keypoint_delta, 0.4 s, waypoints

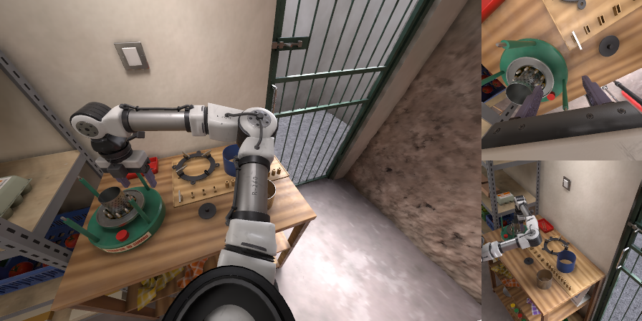R -324 404 326, 0 100 1, 100 0 0, 76. Base. Camera 616, 0 68 73, 100 0 0

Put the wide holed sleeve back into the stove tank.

R644536523503501481501500513 B500500500
